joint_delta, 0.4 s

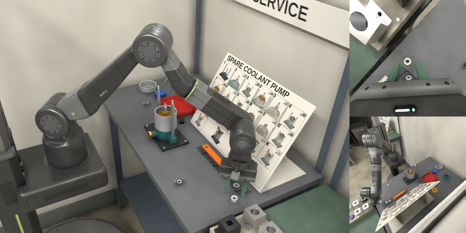R joints 37 57 65 0 57 -87, 508 -423 38, 0 0 -100, -76 65 0, 40. Torso joints 466. Base. Camera -43 -1059 873, 38 74 -55, 89 -46 0

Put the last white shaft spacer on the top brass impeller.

R501521501500478499500
